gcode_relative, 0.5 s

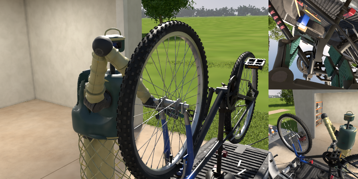R 681 -124 459, 98 -2 -19, -2 98 -21, 70. Camera 1442 -1568 1037, -59 77 -25, 80 60 -2

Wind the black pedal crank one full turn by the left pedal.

G91 G1 X3.0 Y17.2 Z0.7 A0.3 B-3.8 C-0.2 S69.7
